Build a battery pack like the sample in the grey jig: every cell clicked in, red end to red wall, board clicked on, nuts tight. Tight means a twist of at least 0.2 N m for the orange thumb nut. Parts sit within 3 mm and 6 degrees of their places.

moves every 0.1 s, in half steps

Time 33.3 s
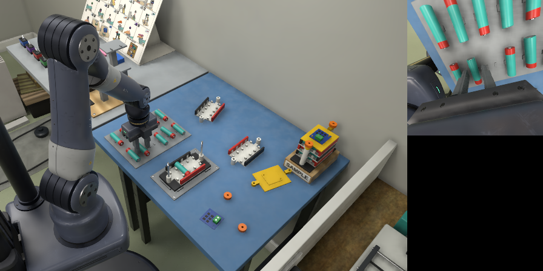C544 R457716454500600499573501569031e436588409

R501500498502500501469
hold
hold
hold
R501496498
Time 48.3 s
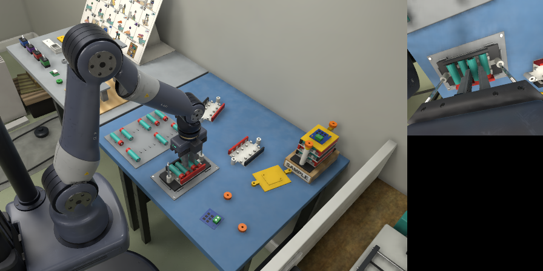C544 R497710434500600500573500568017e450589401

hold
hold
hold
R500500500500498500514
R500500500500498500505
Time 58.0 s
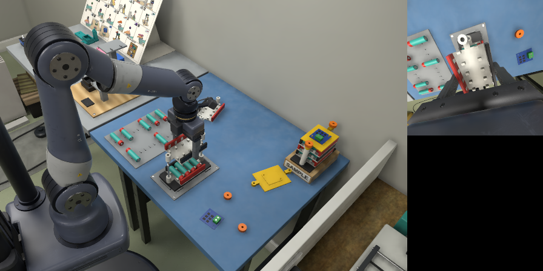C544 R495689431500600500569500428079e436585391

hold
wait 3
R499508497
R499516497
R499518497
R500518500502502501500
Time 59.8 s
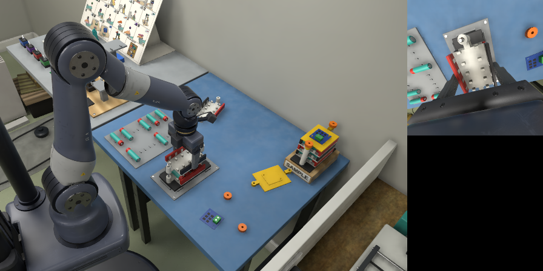C544 R495704431500600500569500427079e443587396

R499542497
R499524497
R499508497
hold
hold
R500502500500500500517
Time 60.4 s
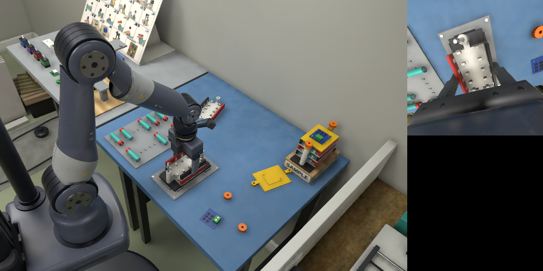C544 R495708431500600500569500427079e447588398

hold
hold
hold
R499500497
hold
R498490499
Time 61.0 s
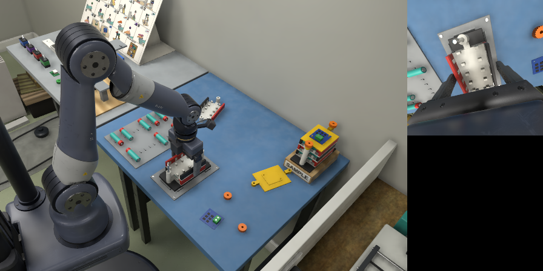C544 R495709431500600500569500427096e447588399

R500474500
R497448503500506500500
R492422509500514500500
R483426525500532500460
R470458544500554500460
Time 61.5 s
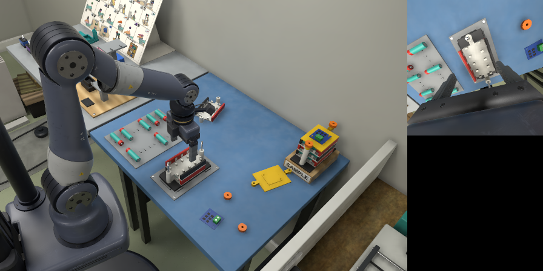C544 R492693435500600500554500416091e438586394

R463496556501568503460
R461520560501572503460
R463532562500576500460
R461536561500574500463
R461536560502574501500
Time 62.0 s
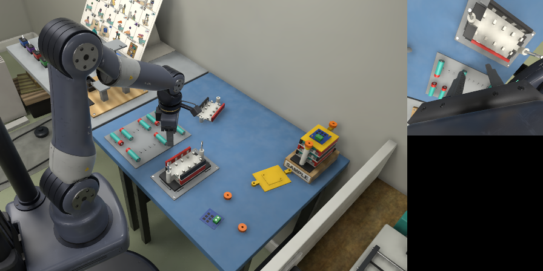C544 R482700452500600499489499401046e439587401

R461536560502574501500
R462534558502570501500
R466534555502568501500
R472528545502558501500
R480518531502540501500
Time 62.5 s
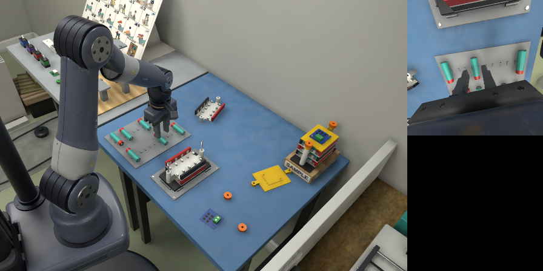C544 R473709466500600499435499424031e442591413

R487508514500520500500
R496502505500508500500
hold
hold
hold
hold
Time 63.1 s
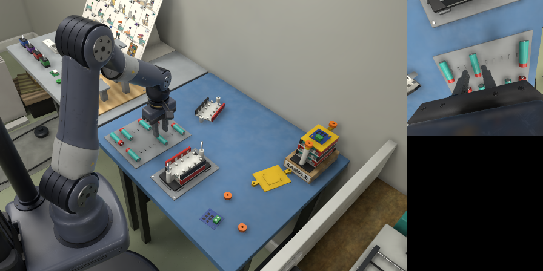C544 R472710468500600499430499428031e442592415

R500512496500504500500
R500524496500508500500
R502528496
R502526496500504500469
R501518498
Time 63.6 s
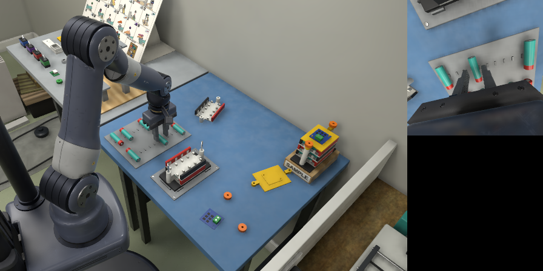C544 R472715467500600499427499431029e444593418

hold
hold
hold
hold
R502496496
R505484489
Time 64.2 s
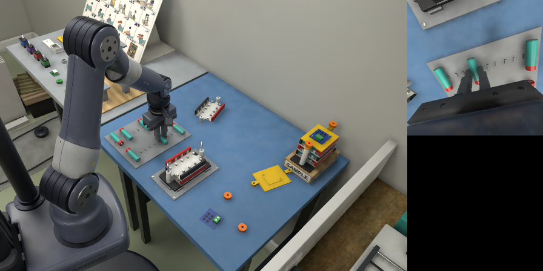C544 R472716467500600499427499432017e444594419

R513468475
R533450449
R548438423
R558434410
R562440407
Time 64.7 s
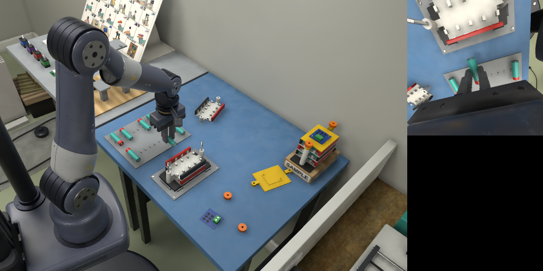C544 R482703453499600500427500432017e441588404

R571456406
R573476410
R556500435
R534516462
R515514485
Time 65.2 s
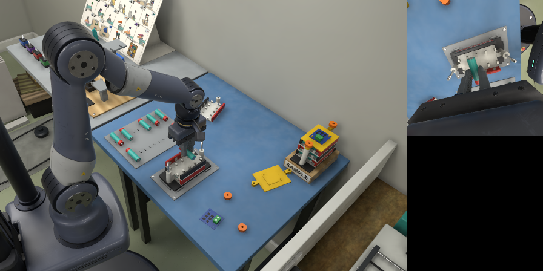C544 R497699434499600500427499432017e443587396

hold
hold
hold
hold
R500512500
R500524500503498499500
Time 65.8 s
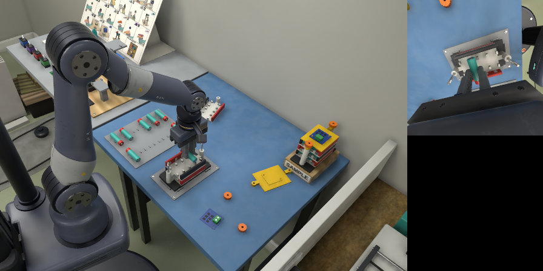C544 R497700433500600499427499432017e444587397

R500528500
R501528498500500500500
R501526498
R501522498
R499516497
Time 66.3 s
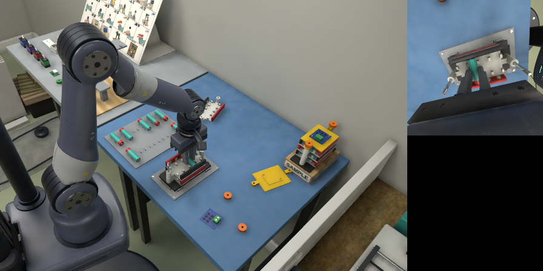C544 R498707434500600500427500431017e448589400

hold
hold
R498508499500500500515
R498508499500500500505
hold
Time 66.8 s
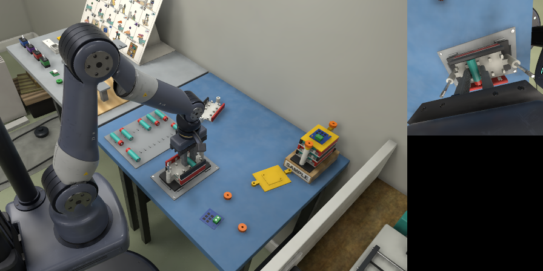C544 R497708434500600500427500431022e448589400

R501498498
R501490498
R498474499
R479462504500500500509
R446456514
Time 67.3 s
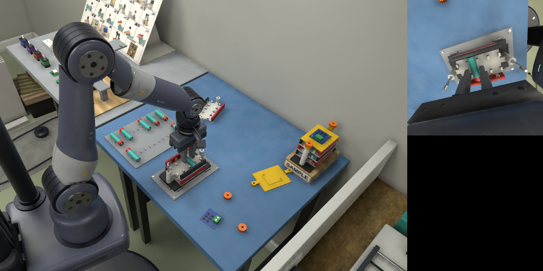C544 R496704434500600500427500431026e445587398

R416470523
R399500527
R392524528
R387530530
R392530530
